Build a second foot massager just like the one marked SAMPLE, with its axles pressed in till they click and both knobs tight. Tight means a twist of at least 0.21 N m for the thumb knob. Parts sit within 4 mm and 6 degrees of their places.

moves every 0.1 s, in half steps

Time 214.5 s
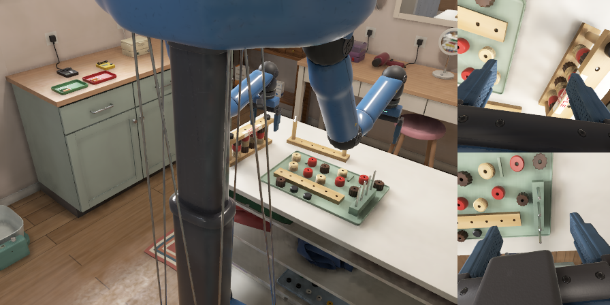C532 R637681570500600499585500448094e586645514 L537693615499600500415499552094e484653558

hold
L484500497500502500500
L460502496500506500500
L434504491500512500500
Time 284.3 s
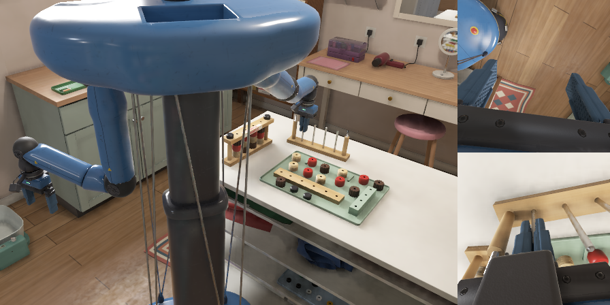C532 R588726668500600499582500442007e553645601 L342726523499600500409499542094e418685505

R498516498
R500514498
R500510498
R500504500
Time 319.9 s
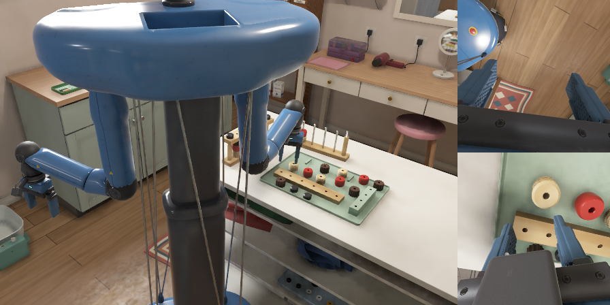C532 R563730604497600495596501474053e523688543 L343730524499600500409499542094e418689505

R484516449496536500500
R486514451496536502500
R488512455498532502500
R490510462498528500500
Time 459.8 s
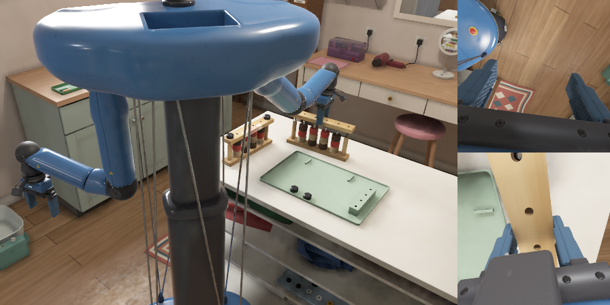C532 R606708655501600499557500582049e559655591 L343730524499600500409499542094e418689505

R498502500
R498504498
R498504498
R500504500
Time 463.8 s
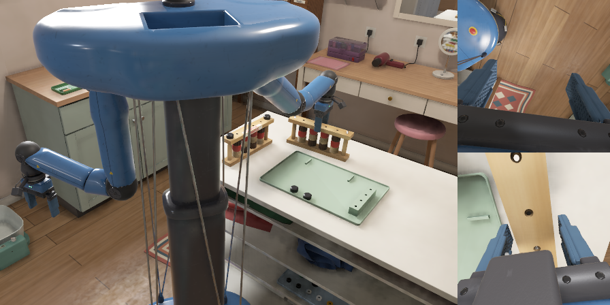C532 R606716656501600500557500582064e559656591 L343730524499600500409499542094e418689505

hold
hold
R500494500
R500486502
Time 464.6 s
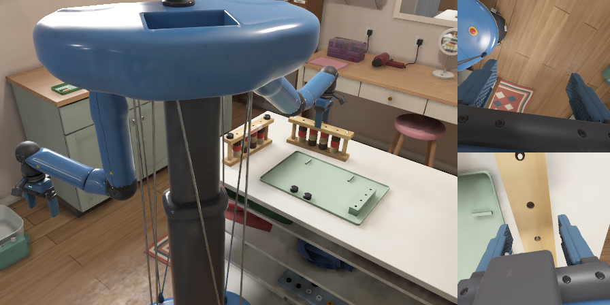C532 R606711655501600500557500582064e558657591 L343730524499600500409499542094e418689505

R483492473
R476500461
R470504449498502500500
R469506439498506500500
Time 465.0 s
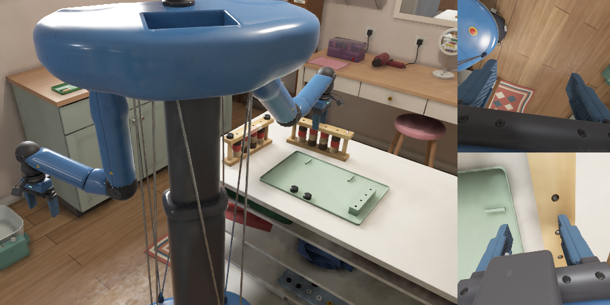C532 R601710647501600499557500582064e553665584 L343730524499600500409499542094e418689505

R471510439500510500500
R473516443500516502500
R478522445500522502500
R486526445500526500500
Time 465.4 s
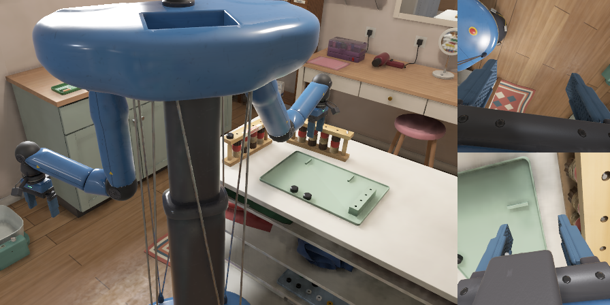C532 R594713634501600500567500575064e547675573 L343730524499600500409499542094e418689505

R489532441498532500500
R489534435498536502500
R487534435500536500500
R487532437500534500500
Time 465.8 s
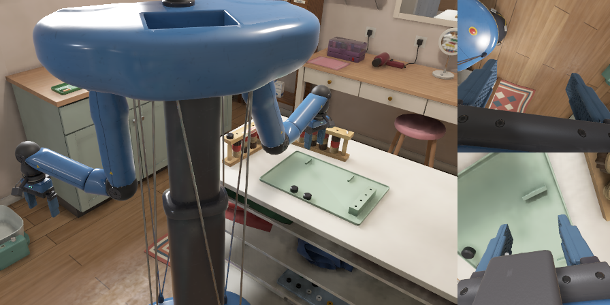C532 R592720620501600499584500555064e541681562 L343730524499600500409499542094e418689505

R485528437500534500500
R483524437500536500500
R485522441498536500500
R488522445498536500500
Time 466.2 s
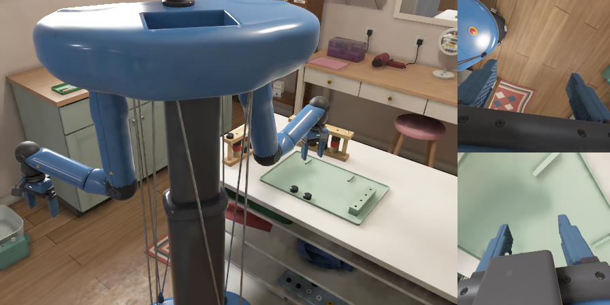C532 R588726606501600499595500530064e534686551 L343730524499600500409499542094e418689505

R488518445500536500500
R486512445500536500500
R486508443500536502500
R488510443500534502500
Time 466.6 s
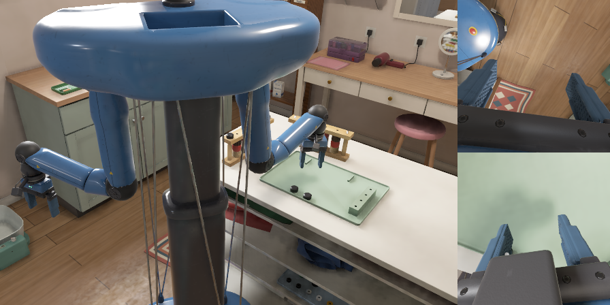C532 R585729594500600499600500502064e527688543 L343730524499600500409499542094e418689505

R488512445498534500500
R486512447498536500500
R486512445500536500500
R488514445500536500500
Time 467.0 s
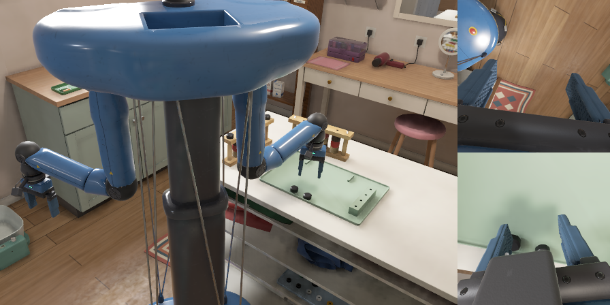C532 R582732582499600499597500475064e519689536 L343730524499600500409499542094e418689505

R492514446500536500500
R494512446500534500500
R492512448498532500500
R492512454498530500500
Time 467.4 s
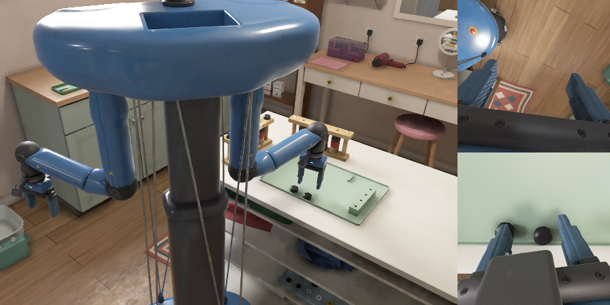C532 R580735570499600500587500451064e512689531 L343730524499600500409499542094e418689505

R492510464500524500500
R491506472500518500500
R495504482498512500500
R496504490498508500500
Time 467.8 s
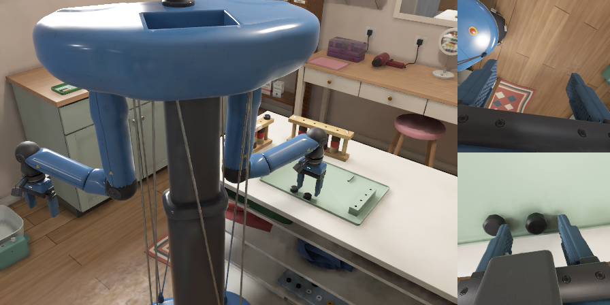C532 R578736563499600499579500438064e508688530 L343730524499600500409499542094e418689505

hold
R500500498
hold
hold
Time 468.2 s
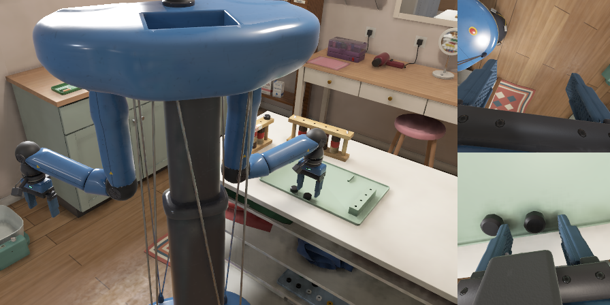C532 R578737563499600499578500437064e507688529 L343730524499600500409499542094e418689505

R500500500500496500478
R500502500500492500500
R500504498500484500500
R500506498500480500500
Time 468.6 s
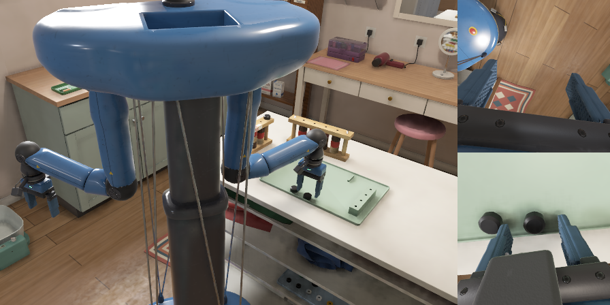C532 R578737563499600499583500444060e507688529 L343730524499600500409499542094e418689505

R500506498500482500500
R498508498500486500500
R500512500500492500500
R500514500
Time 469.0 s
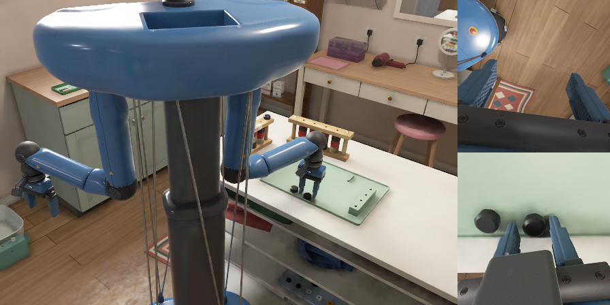C532 R578740562499600499587500452042e507688529 L343730524499600500409499542094e418689505

R500514500
R500514498
R500510498
R498506500
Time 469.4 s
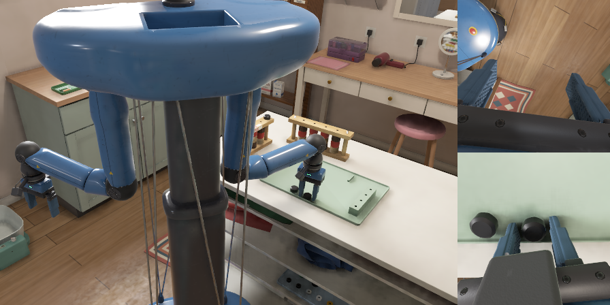C532 R578742562499600499587500451042e506688529 L343730524499600500409499542094e418689505

hold
R500500500
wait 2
R500500500500500500460
R500500500500500500460
R500500500500500500460
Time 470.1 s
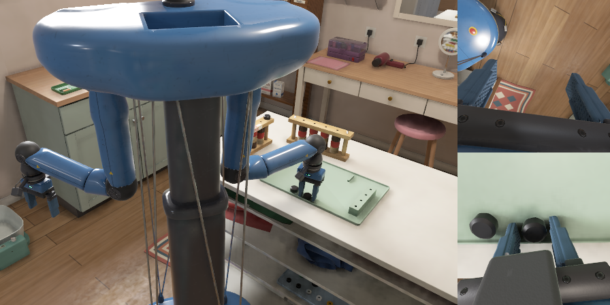C532 R578743562499600499587500451035e506688529 L343730524499600500409499542094e418689505

hold
R500500500500500500469
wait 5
R500494500
R498486500
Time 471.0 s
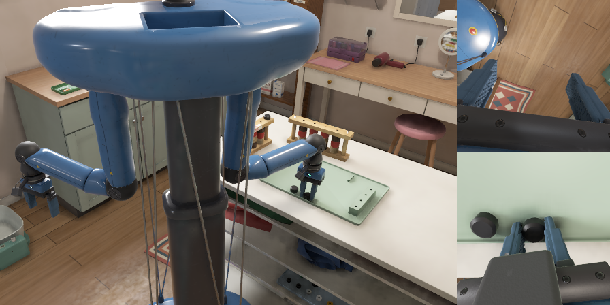C532 R578742562499600499587500451030e506688529 L343730524499600500409499542094e418689505

R498476500
R500468500
R502466502500498500500
R502470504500496500500
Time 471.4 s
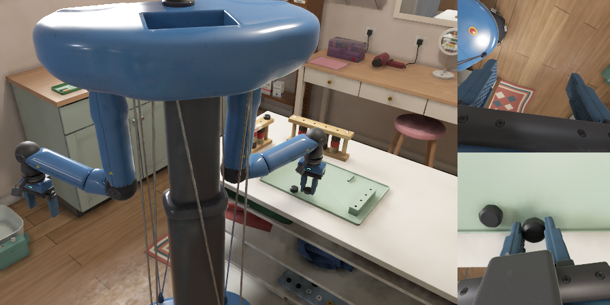C532 R578735562500600499588500452030e507688529 L343730524499600500409499542094e418689505

R506478508500492500500
R509486514500486500500
R513492521500480500500
R517496525500476500500
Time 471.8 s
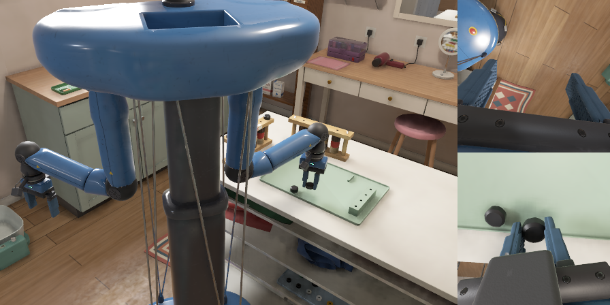C532 R580732566500600499593500464030e510688530 L343730524499600500409499542094e418689505

R521494529500470500500
R523494533500466500500
R524494535502464500500
R524494535502462500500
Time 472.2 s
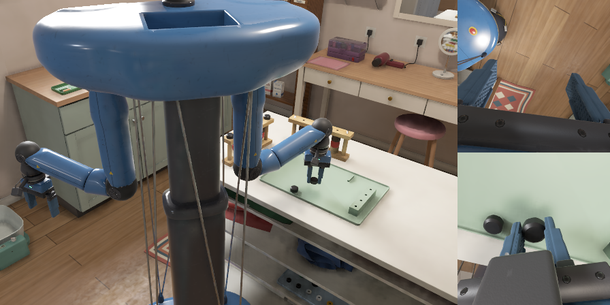C532 R585731573500600499599500489030e517689534 L343730524499600500409499542094e418689505

R524494535500462500500
R524494537500464500500
R522492537500464500500
R522492539500462500500
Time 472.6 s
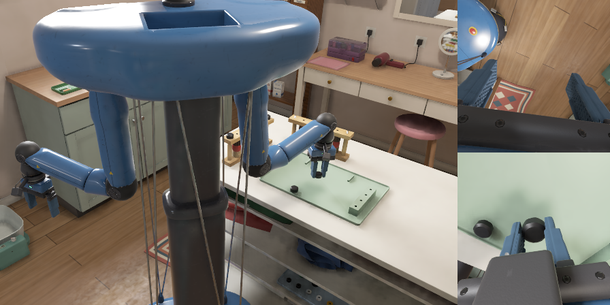C532 R591730582500600499598500518030e525688539 L343730524499600500409499542094e418689505

R524492539500462500500
R524492537502464500500
R522492537502464500500
R522492537500462500500
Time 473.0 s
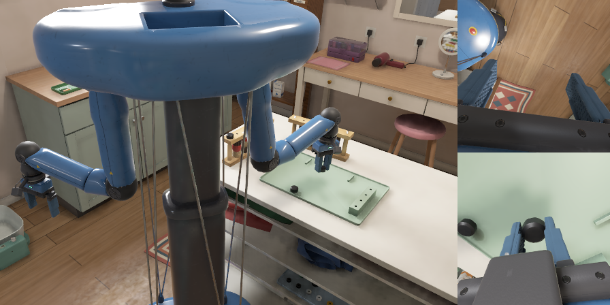C532 R596728590500600499589500546030e532687545 L343730524499600500409499542094e418689505

R522492537500462498500
R524492537500464498500
R522490535500464500500
R522486535500464500500
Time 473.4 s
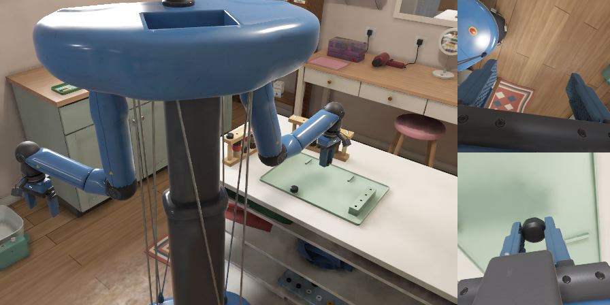C532 R602726598501600499572500569030e539685551 L343730524499600500409499542094e418689505

R522482537500462500500
R524478537502462500500
R524476537502464500500
R524474537500464500500
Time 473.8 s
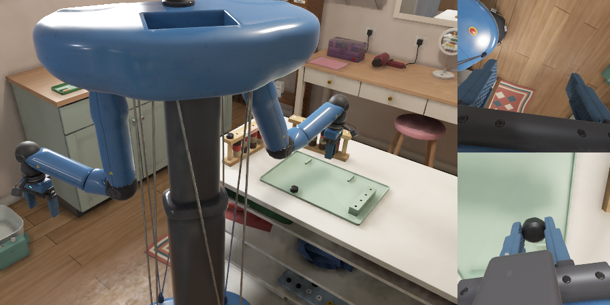C532 R607722607501600500550500587030e546681557 L343730524499600500409499542094e418689505

R522472535500462500500
R522470535500462500500
R522470535500464500500
R523470533500464498500
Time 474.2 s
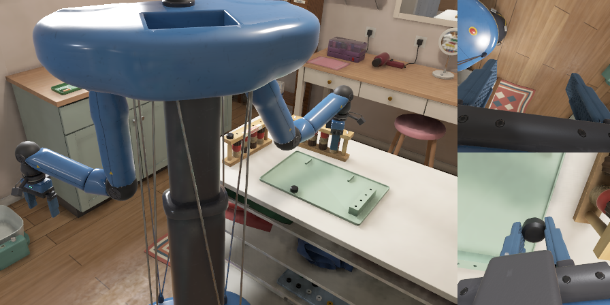C532 R612715615501600499523500597030e552676564 L343730524499600500409499542094e418689505

R522470535502464498500
R522470535500464500500
R522474537500464500500
R522480539500464500500
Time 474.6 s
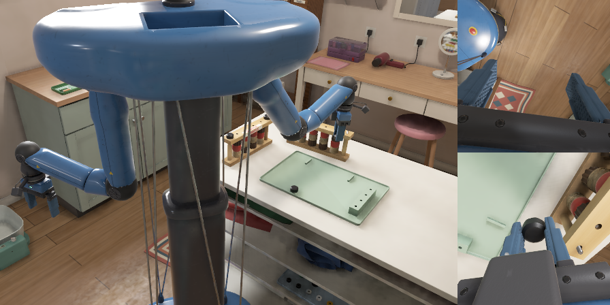C532 R617710623501600500495500600030e558670571 L343730524499600500409499542094e418689505

R522484539500466500500
R524486537502468500500
R526492537502470500500
R525496533500474500500
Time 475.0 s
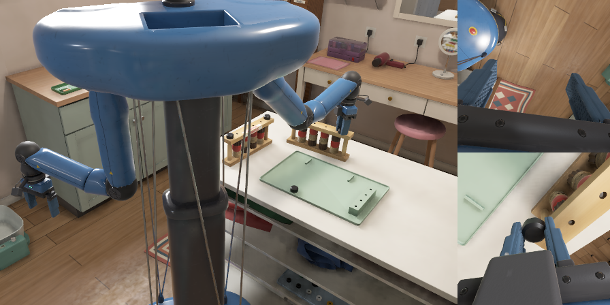C532 R623707632500600500471500596030e564663577 L343730524499600500409499542094e418689505

R519498529500480498500
R513498523502484498500
R509498516500490500500
R506498510500494500500
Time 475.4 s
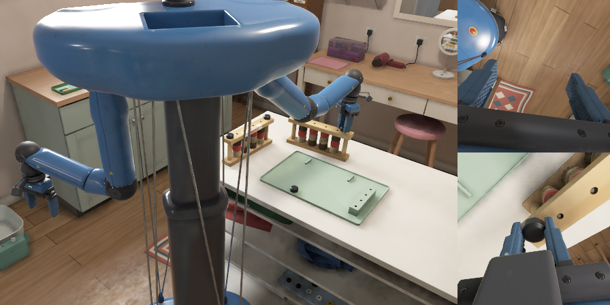C532 R626707636501600500461500592030e567658581 L343730524499600500409499542094e418689505

R502498506
hold
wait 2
R502500500
R504500500
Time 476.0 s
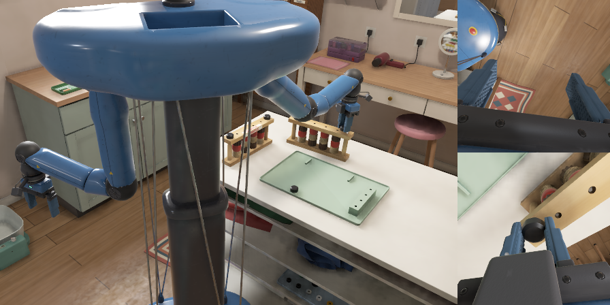C532 R626707637501600500460500592030e568657582 L343730524499600500409499542094e418689505

R508498500
R512500501
R516500503
R516498505
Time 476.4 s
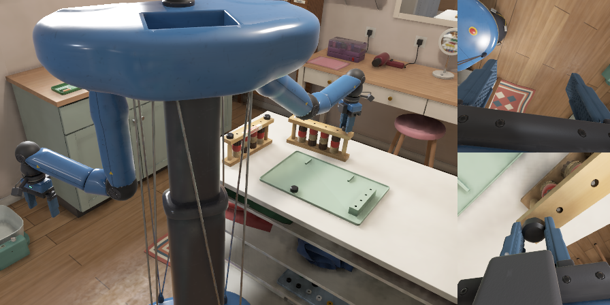C532 R629707637501600500460500592030e570654583 L343730524499600500409499542094e418689505

R516498505
R514498505
R508500502
R504500500
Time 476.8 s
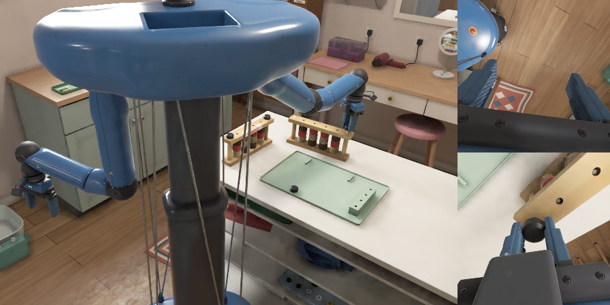C532 R631707638501600500460500592030e572651584 L343730524499600500409499542094e418689505

hold
R500504500
hold
R500502500
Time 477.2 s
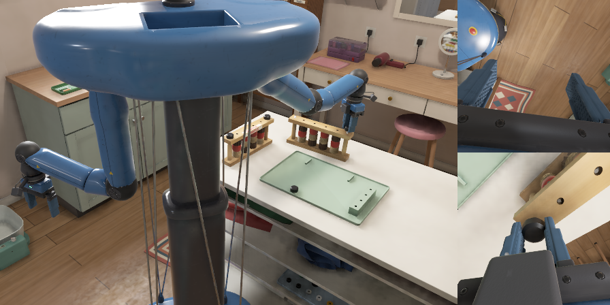C532 R631708638501600500460500592030e572651584 L343730524499600500409499542094e418689505

hold
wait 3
R498500500
hold
R498500502
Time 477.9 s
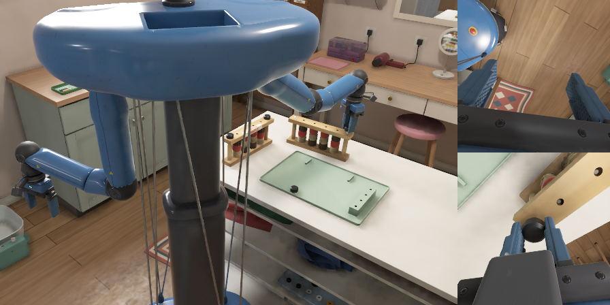C532 R631708638501600500460500592030e572651584 L343730524499600500409499542094e418689505

R498500502
R498500502
hold
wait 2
R500500500
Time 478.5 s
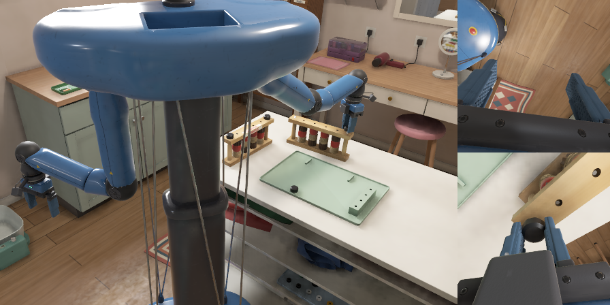C532 R631708639501600500460500592030e571651584 L343730524499600500409499542094e418689505

R500502500
R500504498
R500504498
R500506498
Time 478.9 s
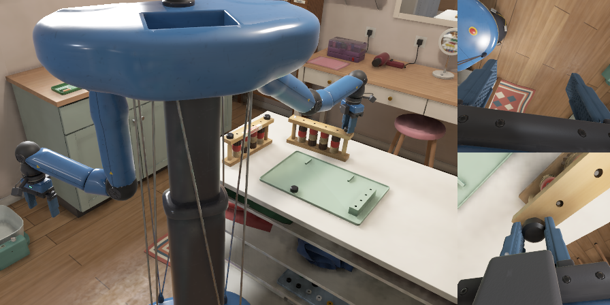C532 R631709639501600500460500592030e571652584 L343730524499600500409499542094e418689505

R500506500
R500508500
R500506502
R500502502500498500500
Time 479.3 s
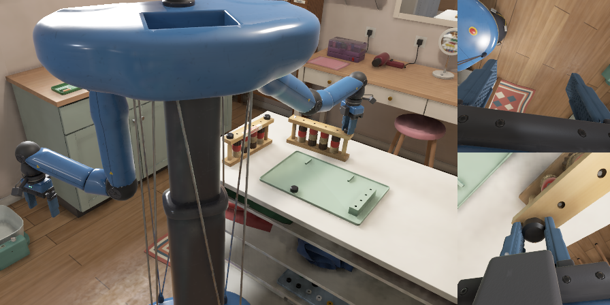C532 R631711638501600500460500592030e572651584 L343730524499600500409499542094e418689505

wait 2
R500500500
hold
R500502500
R500506500
hold
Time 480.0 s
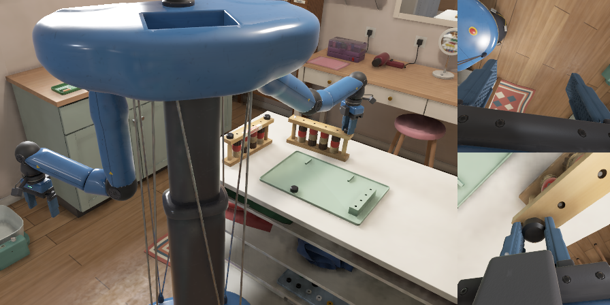C532 R631711638501600500460500591030e572651584 L342730523499600500409499542094e418689505

R500508500
hold
hold
R500510502500518500500
R500510502500536500500
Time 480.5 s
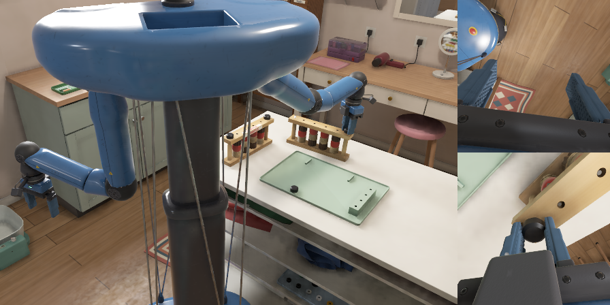C532 R631711638501600500465500594030e572651584 L342730523499600500409499542094e418689505

R500510502500556500500
R498510502500572500500
R498510502500578500500
R498510502500578500500
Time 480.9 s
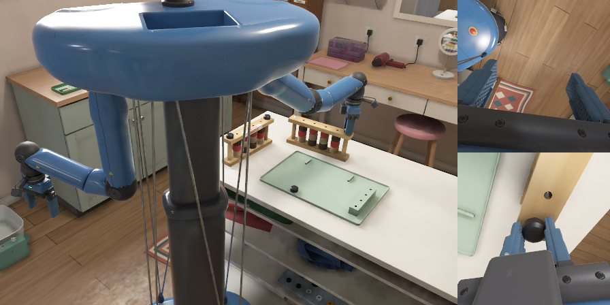C532 R631711638501600500513500599030e572651584 L342730523499600500409499542094e418689505

R500510500500578500500
R500508502500580502500
R500510502500580502500
R498510502500578500500
